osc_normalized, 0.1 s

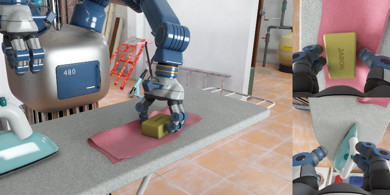R 518 -322 1084, 0 0 -100, 100 2 0, 53, tips 0 -39 116, 15 36 117, -15 37 117. L 646 -30 912, 7 -24 -97, -96 -26 0, 69, tips 0 47 115, 15 -45 117, -15 -45 117. Camera 1160 -531 1204, -71 63 -30, 66 75 1

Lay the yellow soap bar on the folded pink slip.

[0.000, 0.000, 0.000, 0.000, 0.000, 0.000, 0.08, 0.000, 0.000, 0.000, 0.000, 0.000, 0.000, 0.000, 0.000, 0.000, 0.003, 0.000, 0.017, 0.000, 0.000, 0.000, -0.22, 0.000, 0.000, 0.000, 0.000, 0.000, 0.000, 0.000, 0.000, 0.000]
